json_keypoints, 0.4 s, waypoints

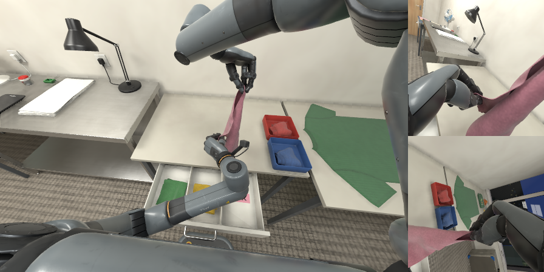R 561 -83 1230, -38 -36 -85, 54 -83 12, 0, tips 16 41 124, 24 51 125, 6 48 124, -14 43 57. L 513 -18 1022, 85 -24 -46, -29 -96 -2, 0, tips 16 -38 125, 24 -50 125, 6 -48 125, -13 -42 57. Base. Head 6 50. Camera 127 8 1485, 64 7 -77, 10 -99 0
{"right": {"points": [607.1, -39.3, 1331.9, 556.1, -74.7, 1228.8, 566.9, -91.4, 1231.1], "thumb": [16.0, 40.6, 123.9], "index": [23.8, 51.4, 125.2], "middle": [5.6, 48.0, 124.3], "ring": [-13.5, 42.6, 56.6]}, "left": {"points": [410.9, 11.6, 1077.8, 510.3, -27.2, 1022.0, 516.0, -8.1, 1022.5], "thumb": [16.4, -38.1, 124.6], "index": [23.7, -50.3, 124.9], "middle": [5.6, -48.4, 124.7], "ring": [-13.5, -42.0, 56.9]}, "base": [0.0, 0.0, 0.000], "head": [0.104, 0.874]}

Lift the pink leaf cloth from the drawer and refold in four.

{"right": {"points": [583.5, -53.9, 1339.1, 550.9, -91.1, 1229.4, 564.4, -105.6, 1232.1], "thumb": [19.2, 61.8, 115.5], "index": [22.9, 39.5, 120.4], "middle": [5.6, 39.5, 119.4], "ring": [-13.4, 42.6, 56.5]}, "left": {"points": [425.7, 51.5, 1112.7, 512.0, -4.0, 1049.7, 521.5, 13.6, 1050.4], "thumb": [19.4, -61.0, 115.7], "index": [22.8, -37.5, 120.0], "middle": [5.6, -38.9, 119.3], "ring": [-13.4, -42.2, 56.9]}, "base": [0.2, 0.0, 0.000]}
